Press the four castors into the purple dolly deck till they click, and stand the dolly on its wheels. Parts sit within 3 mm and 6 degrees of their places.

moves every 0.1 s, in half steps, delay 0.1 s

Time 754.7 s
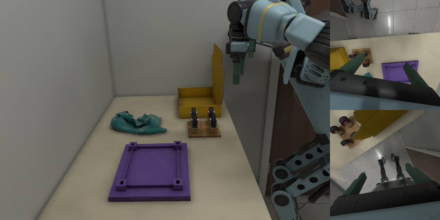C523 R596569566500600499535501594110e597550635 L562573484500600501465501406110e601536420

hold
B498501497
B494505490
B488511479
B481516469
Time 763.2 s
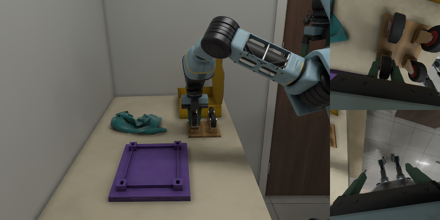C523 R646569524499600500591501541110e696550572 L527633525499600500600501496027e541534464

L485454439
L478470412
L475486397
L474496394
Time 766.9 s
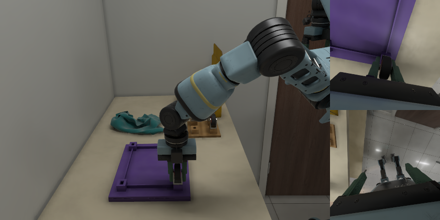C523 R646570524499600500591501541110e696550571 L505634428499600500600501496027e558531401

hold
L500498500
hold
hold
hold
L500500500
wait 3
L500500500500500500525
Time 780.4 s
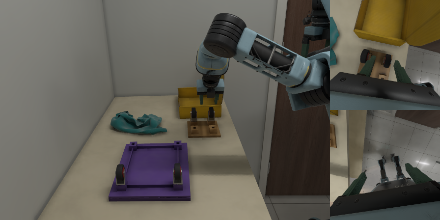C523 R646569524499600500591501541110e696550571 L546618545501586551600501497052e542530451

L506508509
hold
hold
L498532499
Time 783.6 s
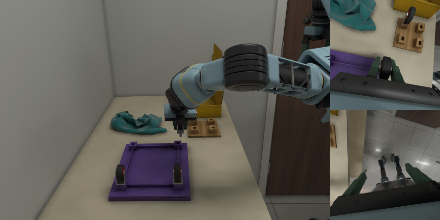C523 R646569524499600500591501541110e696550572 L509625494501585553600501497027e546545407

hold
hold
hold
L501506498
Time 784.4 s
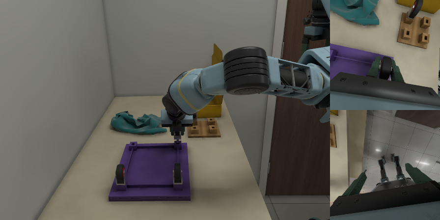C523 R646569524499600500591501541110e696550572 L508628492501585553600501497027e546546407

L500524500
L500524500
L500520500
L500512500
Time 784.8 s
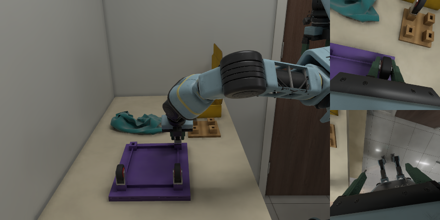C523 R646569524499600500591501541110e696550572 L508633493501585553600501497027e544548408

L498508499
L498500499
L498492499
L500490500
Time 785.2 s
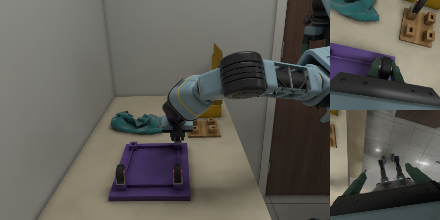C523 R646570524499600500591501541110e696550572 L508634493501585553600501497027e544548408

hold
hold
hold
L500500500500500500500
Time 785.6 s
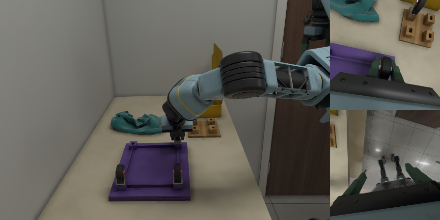C523 R646569524499600500591501541110e696550572 L508633493501584554600501497027e544548408

hold
hold
hold
L500500500500500500500
hold
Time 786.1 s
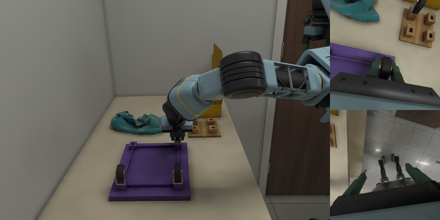C523 R646569524499600500591501541110e696550572 L508633493501585553600501497027e544548409

hold
hold
L501498498500500500525
hold
hold
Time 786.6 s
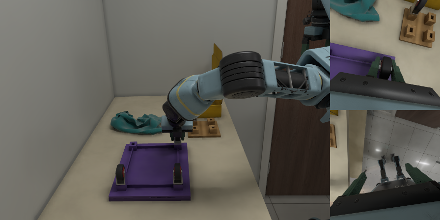C523 R646569524499600500591501541110e696550572 L508633493501585553600501497036e544548409

hold
hold
L500472500
L500428500
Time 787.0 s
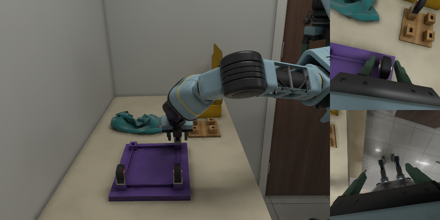C523 R646569524499600500591501541110e696550572 L508633493501585553600501497052e544548408

L508414519496502499500
L520434550488502499500
L527462570484500501500
L529482579486500502500e472508551
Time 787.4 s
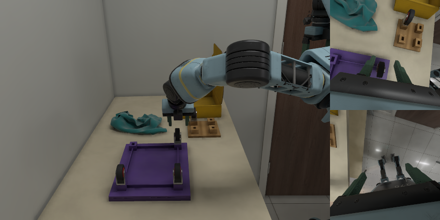C523 R646569524499600500591501541110e696550571 L510618498501587550600501496052e546541410

L529490579487500500500
L525494571488500499500
L524496565490500500500
L524496565492500501500
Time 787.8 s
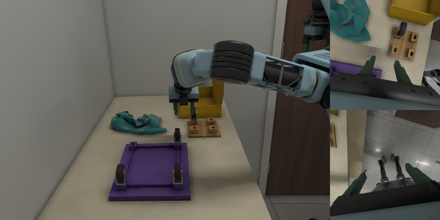C523 R646569524499600500591501541110e696550571 L516615514501592540600501496052e540544422

L525498571489500502500
L525504573489500502500
L530510580487500500500
L534516585486500499500
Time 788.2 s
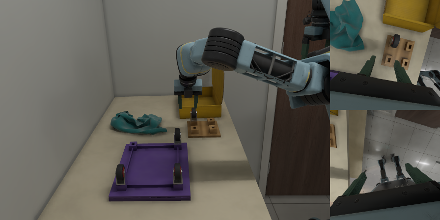C523 R646569524499600500591501541110e696550571 L521615529500595531600501497052e538537441

L531524575487500500500
L524532555490500500500
L511524528
L503510510
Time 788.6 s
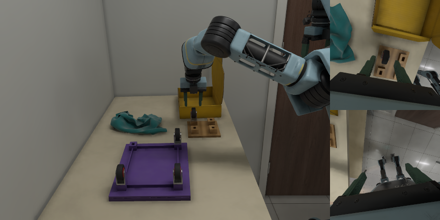C523 R646569524499600500591501541110e696550571 L528620545500598521600501497052e542534465

L499500502500500500500
hold
hold
L498522499
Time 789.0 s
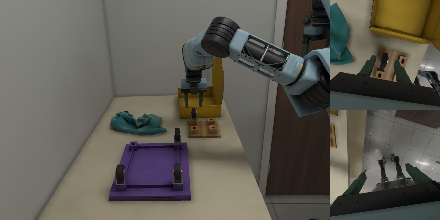C523 R646569524499600500591501541110e696550571 L528622547500598520600501497052e542534467

L500554497500500500492
L500568497
L498564499
L498542499
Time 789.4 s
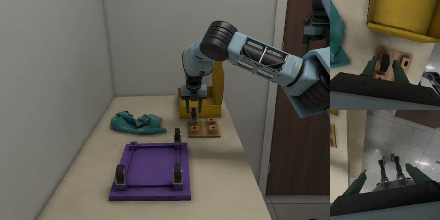C523 R646569524499600500591501541110e696550572 L528631546500598520600500497044e541538470

L500518500
hold
L500498500502500501460
L500498500500500500460
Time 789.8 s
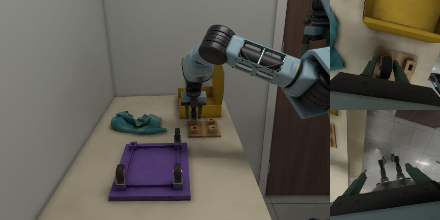C523 R646569524499600500591501541110e696550571 L528637546500598520600501496044e540541472

L500500500500500500460
L500502500500500500490
L500500500500500500490
L500482500500500500490
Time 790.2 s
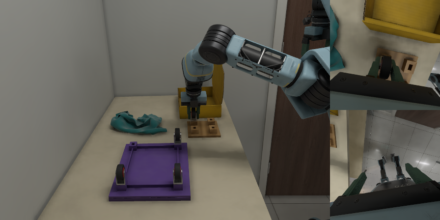C523 R646569524499600500591501541110e696550571 L528637546500598521600501496027e540541472

L500456500
L485444486
L461450466
L438468449
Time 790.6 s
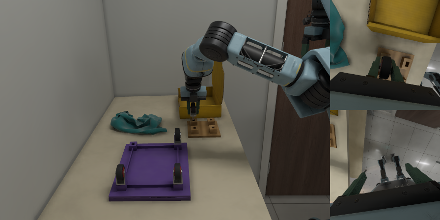C523 R646569524499600500591501541110e696550572 L526628544500598521600501496027e540537465

L427484438
L420492433
L419494432
L420496433
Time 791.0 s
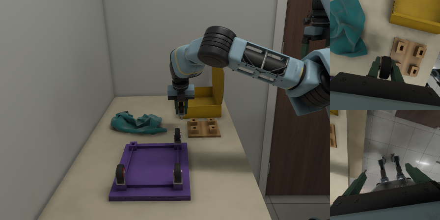C523 R646569524499600500591501541110e696550572 L511624532500598521600501496027e537540455

L420498430
L420498433
L417498434
L420500433
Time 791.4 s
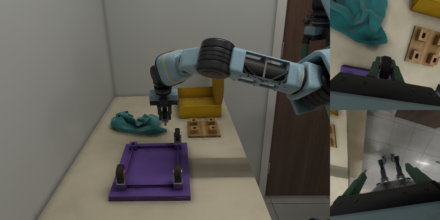C523 R646569524499600500591501541110e696550572 L491623516500598521600501496027e534548444

L419500432
L420502433
L420504433
L431510441
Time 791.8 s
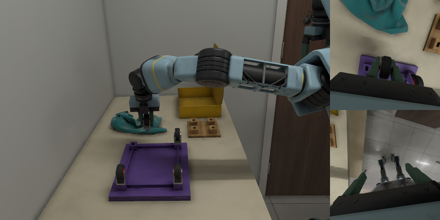C523 R646569524499600500591501541110e696550572 L476624502500598521600501496027e533552443

L446514455
L466510475
hold
L497498500
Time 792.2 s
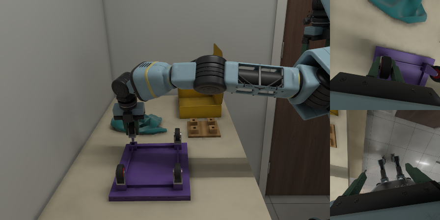C523 R646569524499600500591501541110e696550572 L463626492500598521600501496027e532559449

hold
hold
L501510498
L501518498
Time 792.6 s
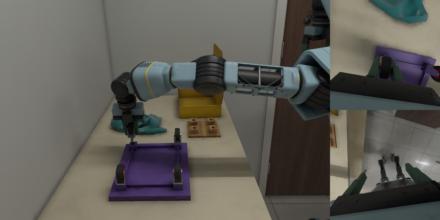C523 R646569524499600500591501541110e696550571 L463626492500598521600501496027e532559449

L501520498
L500520500
L500524500
L500526500
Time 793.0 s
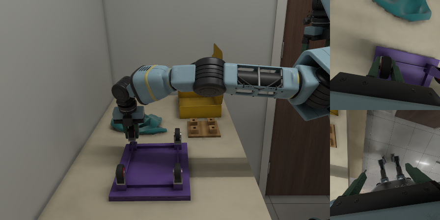C523 R646569524499600500591501541110e696550571 L463630492500598521600501496027e531560449

L500524500
L500522500
L499518502
L499516502
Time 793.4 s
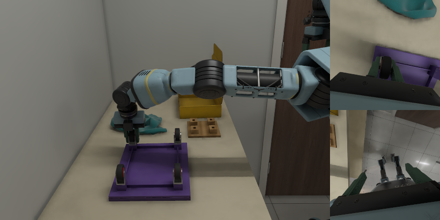C523 R646569524499600500591501541110e696550571 L464634492500598521600501497027e531562450

L500506500
L500496500
hold
L500494503
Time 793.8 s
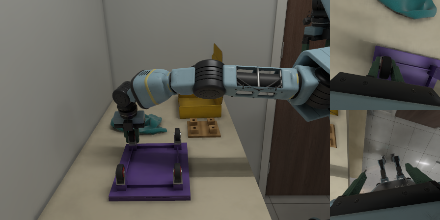C523 R646570524499600500591501541110e696550572 L463634492500598521600501497027e531562449

hold
hold
L501474498507500500500
L502452497518500499500
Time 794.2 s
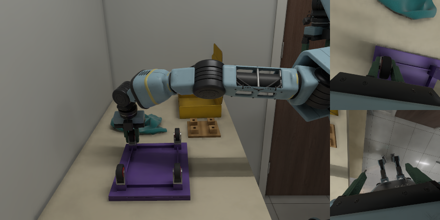C523 R646569524499600500591501541110e696550571 L463634492500598522600501496027e531561448

L506430499528500499500
L508418503533500499500
L510410513538500499500
L511412518540498497500
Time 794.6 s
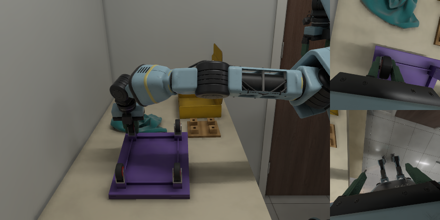C523 R646569524499600500591501541110e696550571 L465619492501591542600501495027e533559434

L513412520540498497500
L514416521538498499500
L516422522538500499500
L519424522540498497500
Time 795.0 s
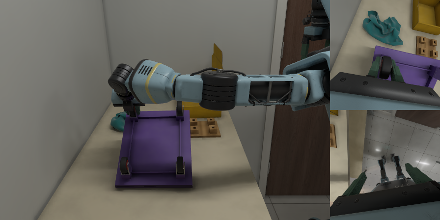C523 R646569524499600500591501541110e696550572 L468601496502575566600501496027e534565424

L518432516538498499500
L517438510538500499500e508556476
L518442503538500499500e510552480
L516450495540500497500e512556481
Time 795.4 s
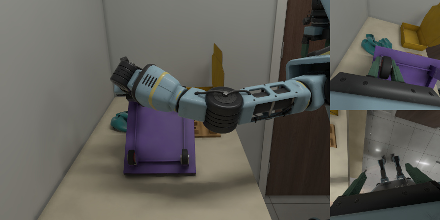C523 R646570524499600500591501541110e696550572 L471588499503556583600501496027e536575419

L512450487541500498500
L510462473540498497500
L509466462540498500500
L507474448540500500500
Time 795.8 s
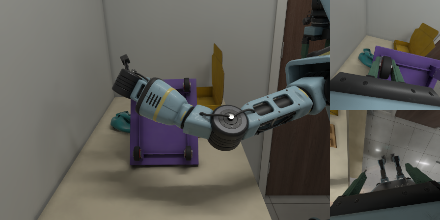C523 R646569524499600500591501541110e696550571 L474578496503531595600500496027e539587416

L503480432538500499500
L500486420541498498500
L496494412541498498500
L495500409540500500500
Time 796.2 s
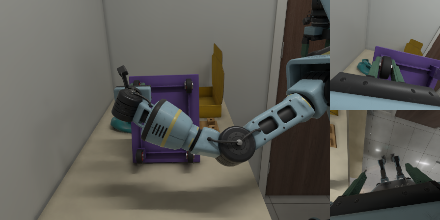C523 R646569524499600500591501541110e696550571 L474574481503502600600500497027e543600414

L494508411538500499500
L496514412538500499500
L498518419536498499500
L498520429531498498500
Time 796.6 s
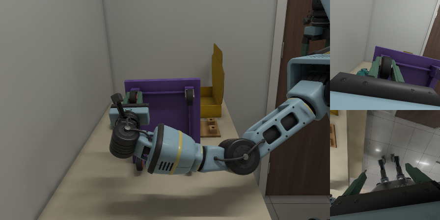C523 R646569524499600500591501541110e696550571 L473575460504473596600500496027e546607415

L498518446523500500500
L499518464516500499530
L499512484507500500500
hold
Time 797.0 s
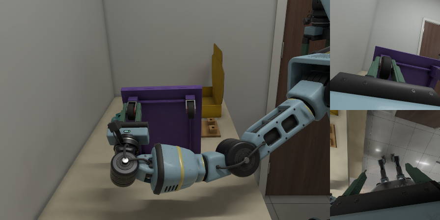C523 R646569524499600500591501541110e696550571 L473579447503455589600500496037e546608416

L500502500500500500500
L501498496
L498480466497500500500
L497464440494498498500
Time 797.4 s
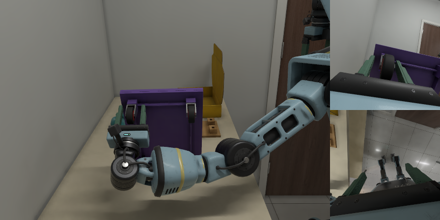C523 R646569524499600500591501541110e696550571 L473579445503454589600500496057e545605415

L496468452488492489500
L497482478483484480500
L498486493478480476500
L500486500478482476500
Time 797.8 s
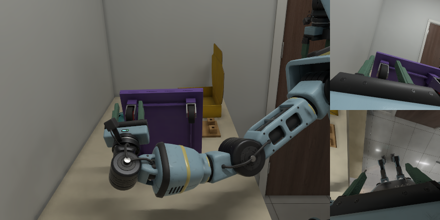C523 R646569524499600500591501541110e696550571 L472573437494462592600492503057e548604408

L503486502480482477500
L502486504480480477500
L504486508481480476500
L506486509481480476500
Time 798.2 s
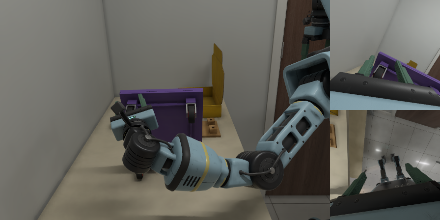C523 R646569524499600500591501541110e696550571 L472570438473484595594474523057e558608397

L507488510480480477500
L508488513480482477500e521480468
L508488513481482476500e517474470
L509488514481480476500e515466469
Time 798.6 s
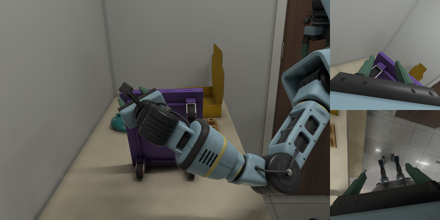C523 R646569524499600500591501541110e696550571 L474567440459502591585464539057e562605391

L511488516481480476500
L511488516481482476500
L511490518479482474500
L511490518478480476500
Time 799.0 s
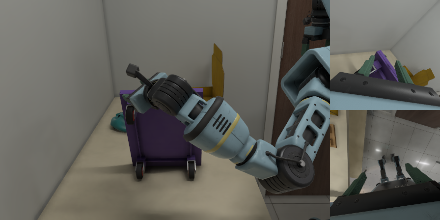C523 R646569524499600500591501541110e696550572 L476564443449524582570457556057e565597385

L511490518480480477500
L512492517481480476500
L512494517479482474500
L512494517479482474500
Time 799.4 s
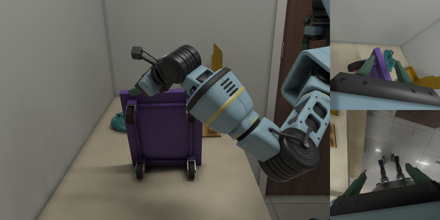C523 R646569524499600500591501541110e696550572 L479562447443546568552456573057e564585382

L514496518481480476500e470460520
L514500518480480477500e462476531
L514500515478482476500e455480541
L512502514479482474500e453482547
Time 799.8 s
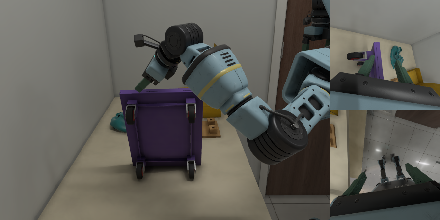C523 R646569524499600500591501541110e696550572 L482562452446568549530462587057e555575389

L512506514481480476500e458480546
L510510513480480477500
L510516510481482478500
L508518509484486481500
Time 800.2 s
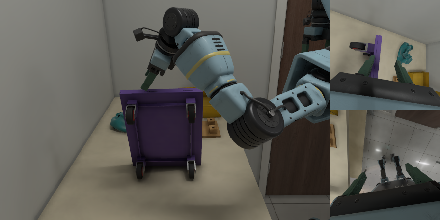C523 R646570524499600500591501541110e696550572 L484563454453582532513470595057e548572396

L505512504490492490500
L502504501
L500500500498500499500
hold
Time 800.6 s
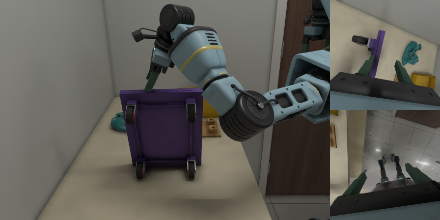C523 R646569524499600500591501541110e696550571 L485565455458588522504477597057e545570400

hold
L499504472500502500500
L495508449502504501495
L488524466
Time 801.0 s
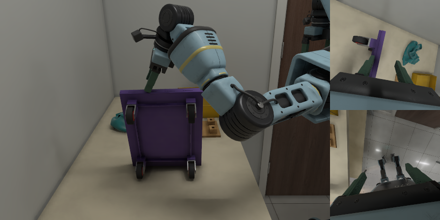C523 R646570524499600500591501541110e696550571 L485566453459588522504478597057e546570399

L481540498500500500489
L480540513
L484532511
L492518504
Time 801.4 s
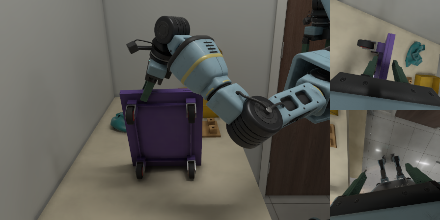C523 R646569524499600500591501541110e696550571 L482573450459588523505477597042e549572396

hold
hold
L502498501500500500460
L500500500500500500460
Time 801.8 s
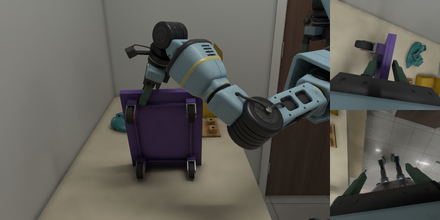C523 R646569524499600500591501541110e696550571 L481575451459588523505477597042e549572395

L500500500500500500462
L500500500
hold
hold
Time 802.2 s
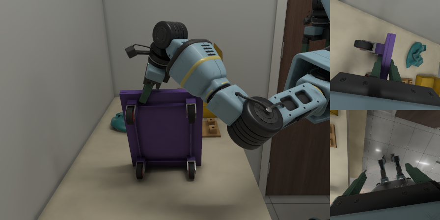C523 R646569524499600500591501541110e696550571 L481575451459588523505477597020e549572395

L500500497503500500500
L499500482510500500500
L497502463518500499500
L495506449527500497500
L496510445531500498500
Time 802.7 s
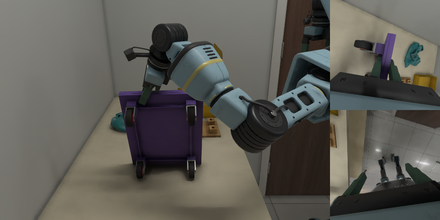C523 R646569524499600500591501541110e696550572 L480575445459586532505467594020e554576390

L497516448534500498500
L498520456532500497500
L499524464532498497500
L500528470532498497500
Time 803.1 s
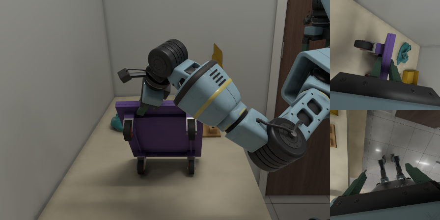C523 R646569524499600500591501541110e696550571 L480578436461576552505446584020e560583385

L500532477532500497500
L499538482532500497500
L500542487534500498500
L502546491534498498500
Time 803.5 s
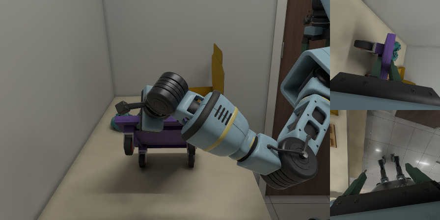C523 R646569524499600500591501541110e696550571 L479587430462558573504423563020e567597384

L502550494532498497500
L501554496532500497500
L501558496534500498500
L501560496534500498500
